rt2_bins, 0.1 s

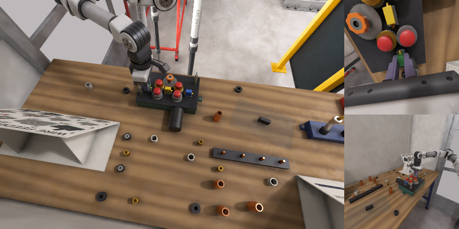R 616 -4 78, 1 1 -100, 100 0 1, 13. Base. Camera 988 156 609, -44 -7 -90, -16 99 0

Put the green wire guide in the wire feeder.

0 128 128 127 128 128 128 239 128 128 128
